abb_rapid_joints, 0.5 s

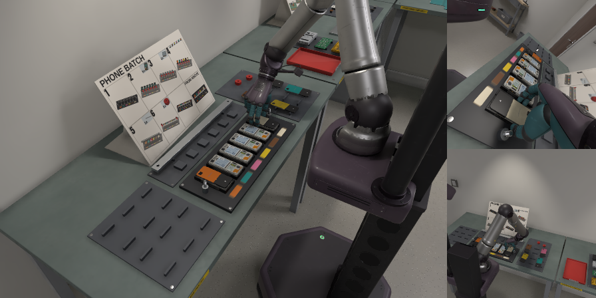R joints 35 36 8 110 34 59 -140, 399 -73 21, -1 1 -100, 1 100 1, 48, tips 15 15 124, 24 78 125, 7 78 125, -10 40 65, -22 40 57. Torso joints 680. Camera 5 819 737, 39 -64 -67, -85 -52 0
MoveAbsJ [34.5,35.7,7.9,109.9,33.7,58.8,-140.5], vmax, fine, tool0;
g_MoveTo 47.5;
Set_thumb [15.0,15.4,124.5];
Set_index [24.2,78.0,125.4];
Set_middle [6.9,77.8,125.1];
Set_ring [-9.9,40.3,64.9];
Set_little [-22.0,39.9,57.4];
Set_torso [680.0];

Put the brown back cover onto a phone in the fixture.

MoveAbsJ [34.5,32.8,7.8,109.7,33.2,61.4,-138.6], vmax, fine, tool0;
Set_thumb [15.1,16.0,124.4];
Set_index [24.2,77.9,125.4];
Set_middle [6.8,77.4,125.0];
Set_ring [-10.0,40.2,65.3];
Set_little [-21.4,38.9,59.2];
